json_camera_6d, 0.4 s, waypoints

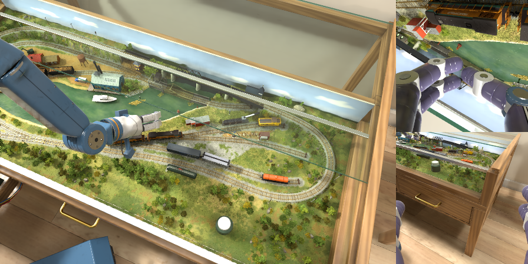R 210 547 421, -4 -76 65, 98 -14 -10, 126, tips 0 -75 146, 12 74 147, -12 74 147. L -129 -39 836, 51 -22 83, -85 -1 52, 0, tips 0 8 143, 12 -7 145, -12 -9 145. Camera 796, -1 -46 -89
{"right": {"position": [0.210, 0.547, 0.421], "rotation": [-0.168, -0.634, -0.755, 0.985, -0.142, -0.100], "gripper": 0.126, "thumb": [0.000, -0.075, 0.146], "index": [0.012, 0.074, 0.147], "middle": [-0.012, 0.074, 0.147]}, "left": {"position": [-0.129, -0.039, 0.836], "rotation": [0.107, 0.976, 0.188, -0.852, -0.007, 0.523], "gripper": 0.000, "thumb": [0.000, 0.008, 0.143], "index": [0.012, -0.007, 0.145], "middle": [-0.012, -0.009, 0.145]}}

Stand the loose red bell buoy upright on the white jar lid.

{"right": {"position": [0.210, 0.547, 0.421], "rotation": [-0.168, -0.634, -0.755, 0.985, -0.141, -0.100], "gripper": 0.126, "thumb": [0.000, -0.075, 0.146], "index": [0.012, 0.074, 0.147], "middle": [-0.012, 0.074, 0.147]}, "left": {"position": [-0.069, -0.072, 0.919], "rotation": [0.212, 0.933, 0.289, -0.810, 0.003, 0.586], "gripper": 0.012, "thumb": [0.000, 0.015, 0.146], "index": [0.012, -0.013, 0.147], "middle": [-0.012, -0.014, 0.147]}}
